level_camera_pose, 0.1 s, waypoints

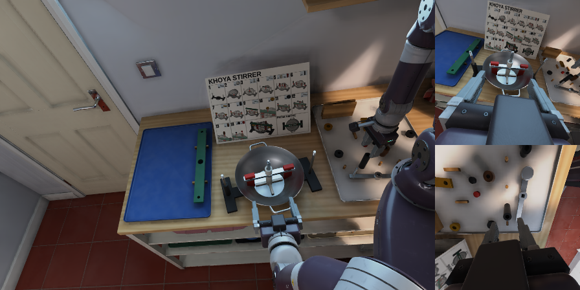R 398 806 504, -1 100 0, 18 0 -98, 42. L 35 709 282, -5 40 91, 100 0 5, 94. Base. Camera 937, -14 80 58, 98 18 0
R599701376499600500518500402042 L509677321495540591600500505094 B500500500

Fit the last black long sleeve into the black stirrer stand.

R600705376500600500518500402042
